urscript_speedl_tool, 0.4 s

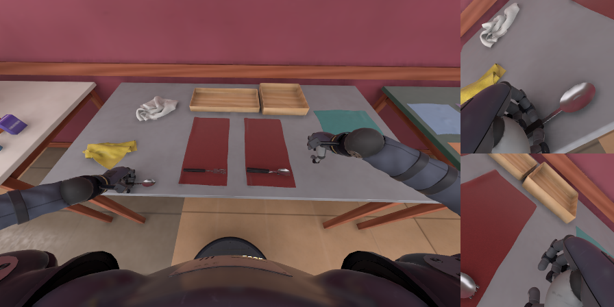R 309 482 342, 0 100 0, 3 0 100, 15, tips 17 26 107, 17 68 108, 6 44 74, -10 40 66, -22 39 60. L -404 589 264, 0 100 0, 1 0 -100, 3, tips 18 -33 106, 18 -58 107, 6 -44 66, -10 -40 59, -21 -40 53. Base. Head 0 54. Camera 585, 0 81 58, 100 0 0

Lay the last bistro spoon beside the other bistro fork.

speedl(in_tool([0.000, 0.000, 0.000, 0.00, 0.00, 0.00]), a=5) # right
rq_move(215) # right
set_thumb([0.000, 0.000, 0.000]) # right
set_index([0.000, 0.000, 0.000]) # right
set_middle([0.000, 0.000, 0.000]) # right
set_ring([0.000, 0.000, 0.000]) # right
set_little([0.000, 0.000, 0.000]) # right
speedl(in_tool([0.001, 0.001, -0.022, 0.00, 0.00, 0.00]), a=5) # left
rq_move(254) # left
set_thumb([0.000, 0.000, 0.000]) # left
set_index([0.000, 0.000, 0.000]) # left
set_middle([0.000, -0.003, -0.001]) # left
set_ring([0.000, -0.004, -0.003]) # left
set_little([0.000, 0.000, 0.000]) # left
set_base([0.000, 0.000, 0.000])
set_head([0.00, 0.00])
